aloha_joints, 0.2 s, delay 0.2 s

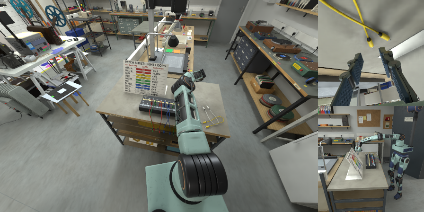R joints 5 85 -58 50 107 70 82, 778 -190 922, 53 36 -77, -56 83 0, 40. Torso joints 455. Base. Camera -4 123 1587, 64 -10 -76, -16 -99 0
[0.090, 1.483, -1.010, 0.865, 1.863, 1.223, 1.436, 0.29, 0.455, 0.000, 0.000, 0.000]

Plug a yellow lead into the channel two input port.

[0.098, 1.498, -1.004, 0.841, 1.863, 1.215, 1.436, 0.13, 0.455, 0.000, 0.000, 0.000]
